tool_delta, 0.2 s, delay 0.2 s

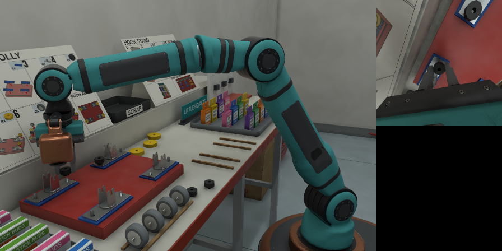R -327 370 830, 0 100 0, 97 0 26, 28. Base. Camera 447, -1 30 95, 100 2 0

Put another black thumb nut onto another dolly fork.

R500500506500500500487 B500500500
